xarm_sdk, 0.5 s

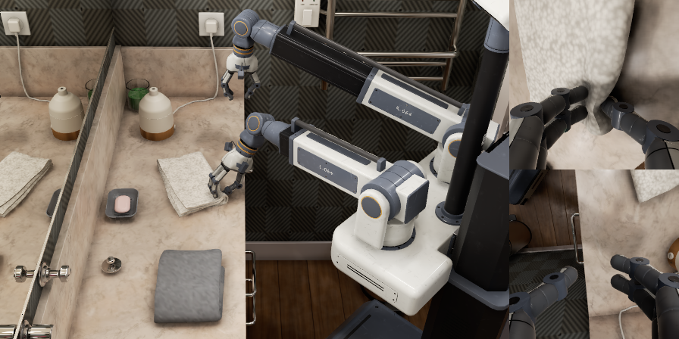R 692 54 193, 8 3 -100, 70 71 8, 34, tips 0 -26 146, 12 25 147, -12 25 147. L 543 284 25, 20 48 -85, -33 -79 -52, 12, tips 0 16 146, 12 -14 147, -12 -14 147. Camera -540 1280 1308, 53 -56 -63, -72 -70 1
right.set_servo_cartesian([691.8, 54.2, 193.4, 175.6, 2.2, 134.8])
right.set_gripper_position(228)
right.move_thumb(0.0, -26.0, 145.7)
right.move_index(11.5, 24.9, 146.7)
right.move_middle(-11.5, 25.0, 146.6)
left.set_servo_cartesian([543.4, 283.6, 25.5, -148.4, 0.1, -22.5])
left.set_gripper_position(83)
left.move_thumb(0.0, 15.5, 146.0)
left.move_index(11.5, -14.1, 147.0)
left.move_middle(-11.5, -13.7, 147.1)

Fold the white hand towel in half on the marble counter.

right.set_gripper_position(230)
right.move_thumb(0.0, -26.4, 146.0)
right.move_index(11.5, 25.2, 146.8)
right.move_middle(-11.5, 24.7, 146.7)
left.set_servo_cartesian([545.3, 285.5, 24.1, -135.7, -0.1, -22.5])
left.set_gripper_position(0)
left.move_thumb(0.0, 11.9, 145.5)
left.move_index(11.5, -4.6, 147.0)
left.move_middle(-11.5, -3.0, 146.8)
